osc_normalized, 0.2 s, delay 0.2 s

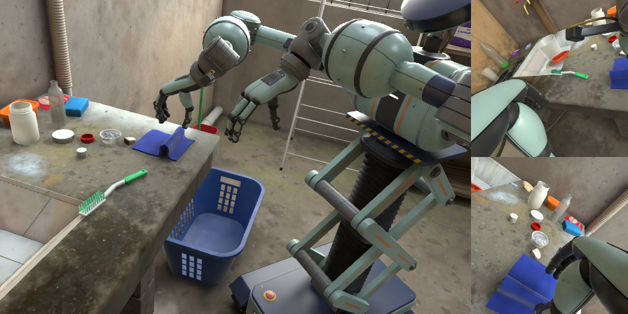R 611 -249 901, 1 0 -100, 70 -71 0, 48, tips 15 15 124, 21 79 126, 4 79 125, -12 77 122. L 519 -18 988, 0 0 -100, -100 0 0, 96, tips 15 12 123, 21 -106 124, 4 -106 125, -13 -107 122. Camera 924 548 1343, -46 -71 -53, -87 47 13

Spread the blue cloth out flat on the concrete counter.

[0.007, -0.004, -0.070, -0.003, -0.004, 0.000, 0.20, 0.005, 0.058, -0.008, 0.000, -0.019, -0.002, 0.000, 0.006, 0.002, 0.000, -0.008, 0.000, 0.000, 0.000, 0.000, 0.000, 0.000, 0.000, -1.00, 0.000, 0.000, 0.000, 0.000, 0.000, 0.000, 0.000, 0.000, 0.000, 0.000, 0.000, 0.000]
